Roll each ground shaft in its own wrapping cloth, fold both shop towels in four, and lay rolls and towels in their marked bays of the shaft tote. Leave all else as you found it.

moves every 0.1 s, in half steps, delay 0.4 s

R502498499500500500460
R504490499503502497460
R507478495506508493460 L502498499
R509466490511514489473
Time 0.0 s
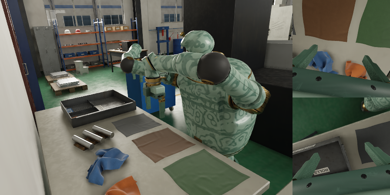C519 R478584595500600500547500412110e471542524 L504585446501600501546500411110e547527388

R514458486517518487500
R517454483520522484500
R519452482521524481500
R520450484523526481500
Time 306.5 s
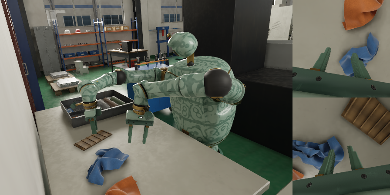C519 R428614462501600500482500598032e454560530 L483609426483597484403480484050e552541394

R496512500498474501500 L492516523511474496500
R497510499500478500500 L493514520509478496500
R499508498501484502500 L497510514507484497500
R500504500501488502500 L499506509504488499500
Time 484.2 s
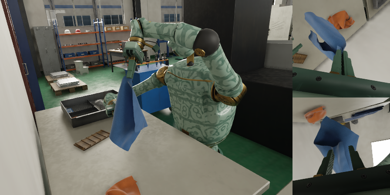C519 R466598463545514412589501546036e460605580 L481542436477584451477447419003e551511422

L500496494481524490500
L500496496482524492500e492514486
L502496495482524492500
L502496495480524493500
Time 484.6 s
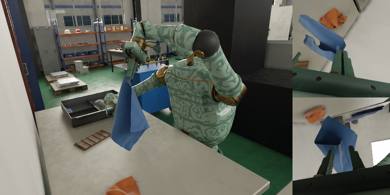C519 R466598463545514412589501546036e460605580 L480541435473578444460438432003e550513420

L500496496479524491500e507502491
L500496496479526491500
L502494495481526490500
L502496493482524492500
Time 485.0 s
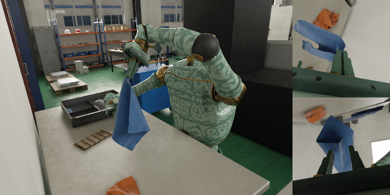C519 R466598463545514412589501546036e461605580 L480540434467572439445433450003e549515417

L500496494482524492500e505508485
L500496494482524492500
L502494495482524492500
L502496495480524493500
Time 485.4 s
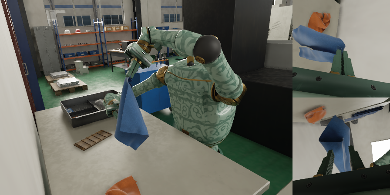C519 R466598463545514412589501546036e461605580 L480540433460566436433431471003e550517415

L502498493479524491500
L500496496481524490500e508512482
L500496496481522490500e512504487
L502494495482514488500
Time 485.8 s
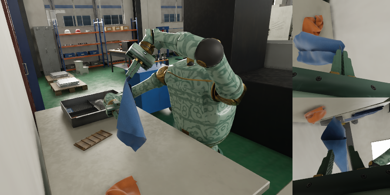C519 R466598463545514412589501546036e461605580 L480539432453560435426433493003e551519411

L502496493483502483500
L501494491481494479500
L500492489481490477500
L501490487481486477500e501460547
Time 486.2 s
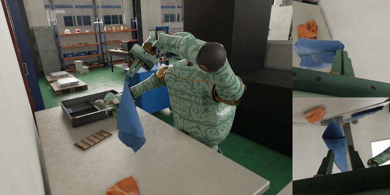C519 R466598463545514412589500546036e460605580 L480539431445554436422439515003e552522407

L501490487482486477500
L500490489482486477500
L500494489482488477500
L500494489481488477500e493476550
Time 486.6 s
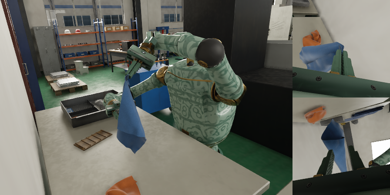C519 R466598463545514412589501546036e460605580 L480538428454552428414453521003e551518412

L502492489481488477500e492478552
L503490490481486477500e490482551
L500492489483488479500e487486550
L500492489484488480500e487492544
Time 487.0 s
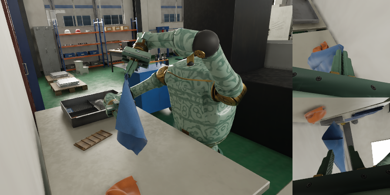C519 R466598463545514412589500546036e461605580 L480536426471549418406471516003e550512421

L502494493487490483500
L500496496489494487500
L500496496492496490500
hold
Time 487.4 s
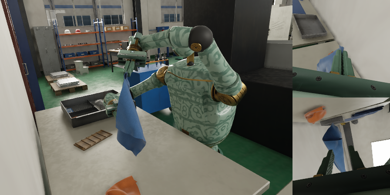C519 R466598463545514412589501546036e461604580 L480535423486540410401489510003e548508432

hold
hold
hold
hold
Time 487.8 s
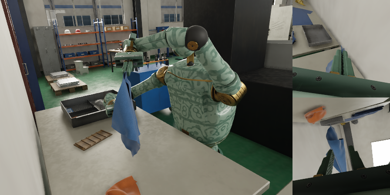C519 R466598463545514412589501546036e461605580 L480534422495534406400500505003e546508437

hold
hold
hold
hold
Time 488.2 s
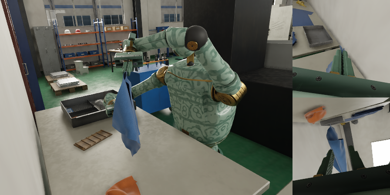C519 R466598463545514412589501546036e461605580 L480534422495534406400500505003e546508438

hold
hold
hold
hold
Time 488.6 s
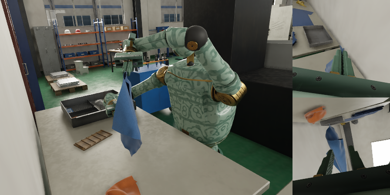C519 R466598463545514412589501546036e461605580 L480534422495534406400500505003e546508438

hold
hold
hold
R500496500 L503498503500504500500
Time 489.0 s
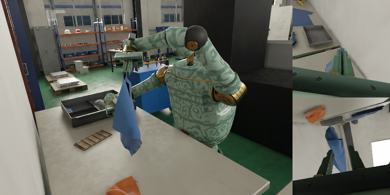C519 R466598463545514412589501546036e461605580 L480534421495534406400500505003e546508438

R498492501 L504500505500510500500e512494491
R496488500 L505500507500516500500e518490486
R496486500497498499500 L504500511500520500500
R496484500 L505502513500524500500
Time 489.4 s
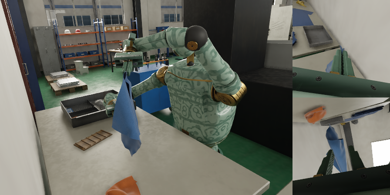C519 R466598463545514412589501546036e461605580 L480534422495534406400500505003e546508438

R495484498497498499500 L505502513499524498500
R493482498497498499500 L506502510499526498500
R493482498497498499500 L505502513500526500500
R495482498497498499500 L505500513500526500500
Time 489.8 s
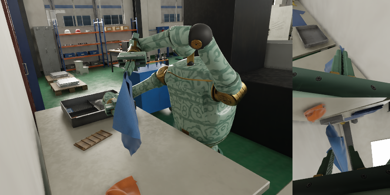C519 R465596463546513412589500546036e460604580 L480535424484534407402500517003e549507435

R495482498497498499500 L505500513500526500500
R494484500497498499500 L506502510500526500500
R493482498497498499500 L506502510500526500500
R495482498 L507500512500524500500
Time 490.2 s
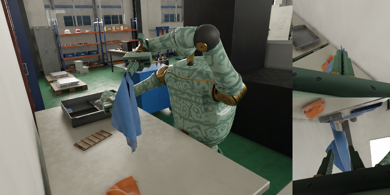C519 R464592462547511413588501548036e459603578 L481535426466533412407500536003e552508426

R495482498497498499500 L505500513500526500500
R494484500497496499500 L505500513500526500500e505534453
R494484500 L504502511500526500500e502538454
R493482498497498499500 L504502511500526500500e501538459
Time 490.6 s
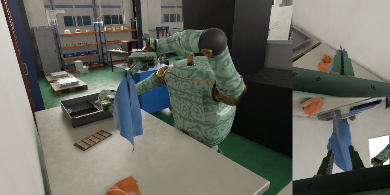C519 R462589462549509413587501549036e459603577 L482536429450533420415501553003e555511417

R493482498 L505500513500526500500e504538460
R495482498497498499500 L505500513500526500500e503540463
R495484498 L504502511500526500500e500542468
R495482498497498499500 L505502513500526500500e502544465
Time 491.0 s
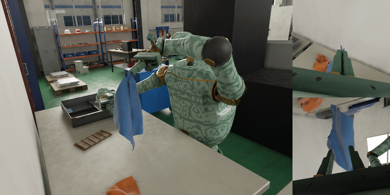C519 R461586462550508414586501551036e458602575 L483536431436534431426501568003e556518408

R496482500497498499500 L505502513500526500500
R496484500497498499500 L504502511500522500500
R496488500499498498500 L504502509500520500500
R496490500 L503500507500516500500
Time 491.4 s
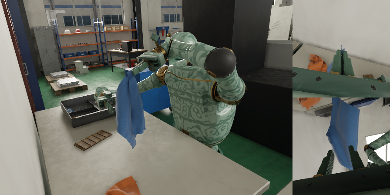C519 R459582461551506414586501551036e457601573 L484536434424534444441501580003e557526400

L502498506500510500500
R500496500498500501500
L501500502500502500500
hold
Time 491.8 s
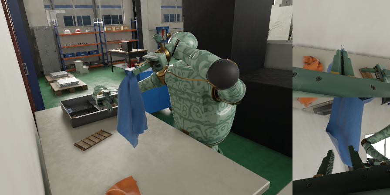C519 R458579461553504415585500553036e456600571 L485537436417534457454501589003e557534395

hold
L503498501
hold
hold
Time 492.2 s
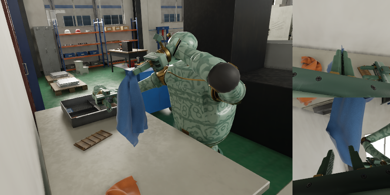C519 R458579461553504415585501553036e456600571 L485537436415534459457501590003e557536393

hold
hold
hold
hold
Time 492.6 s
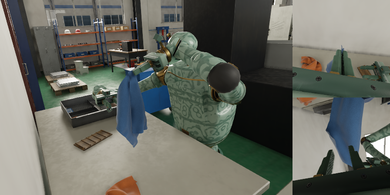C519 R458579461553504415585501553036e456600571 L485537436415534459457501590003e558536393

hold
hold
hold
R504500494500502500503
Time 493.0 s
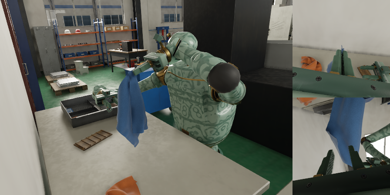C519 R458579461553504415585501553036e456600571 L485537436415534459457501590003e558536393

R506500487499504498500
R511500479497508499497
R513500472497512499500
R513500467497512499500
R513500467497512499500
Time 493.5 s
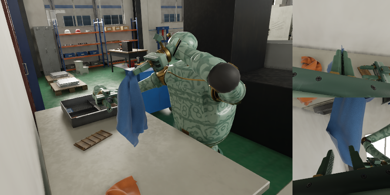C519 R458579460552504415585501552039e456600571 L485537436415534459457501590003e558536393

R512500470497512499500
R511500474497512499500
R507500480499508498500
R506500487499506498500
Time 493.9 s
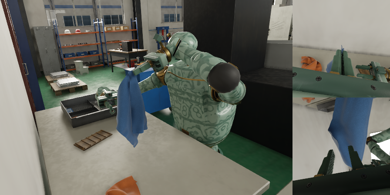C519 R460579454546501411589501546034e456601569 L485537436415534459457501590003e558536393

R503500492
hold
hold
R501498502
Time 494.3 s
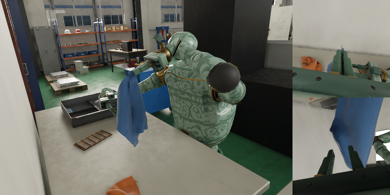C519 R462579449539500408592500539034e456602567 L485537436415534459457501590003e558536393

hold
R501498497
R503500492
R505502485
R507502478
R509502473
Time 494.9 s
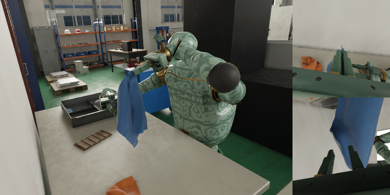C519 R462579448538500408592500538034e456602566 L485537436415534459457501590003e558536393

R510502470
R511502472499502503500
R510500475
R508502482
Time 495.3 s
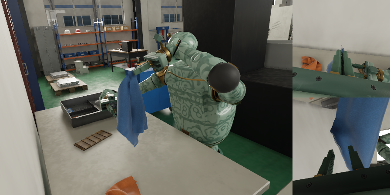C519 R463580444538500408592500538034e456602563 L485537436415534459457501590003e558536393

R506502487
R503500492
hold
hold
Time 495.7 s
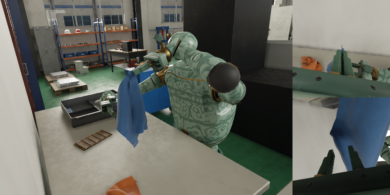C519 R465580438538499407593501538034e456602558 L485537436415534459457501590003e558536393

hold
R503498501500500500466
hold
hold
hold
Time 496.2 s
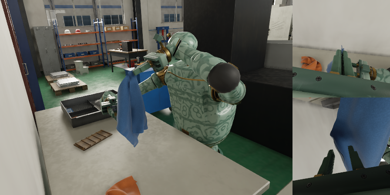C519 R465581437538500407593501538034e456602556 L485537436415534459457501590003e558536393

hold
hold
hold
hold
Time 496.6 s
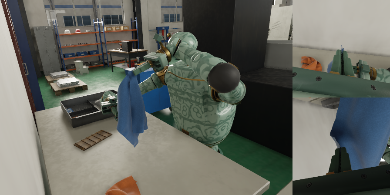C519 R465581437538500407593501538002e456602557 L485537436415534459457501590003e558536393

R498498505504500500500 L504502499504500500500
R496494512510498503500 L505506496510498498500
R497490520513498506500 L507510491518498495500
R495488526516498509500 L509514490521498494500
R494488528519496510500 L511518489525496493500
